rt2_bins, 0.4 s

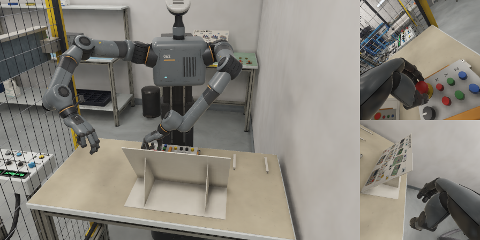R 621 -400 267, 0 0 -100, 66 75 0, 51, tips 16 13 124, 27 81 125, 6 81 125, -13 40 66. L 368 -159 68, 0 0 -100, 14 99 0, 30, tips 17 -23 123, 26 -69 124, 6 -69 124, -14 -43 57. Camera 1590 -120 863, -89 7 -45, 8 100 0

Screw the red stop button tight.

0 128 128 128 128 128 128 119 128 128 128 128 128 128 128 128 128 128 128 128 128 128 129 127 128 69 216 128 128 128 128 128 128 128 128 128 128 128 128
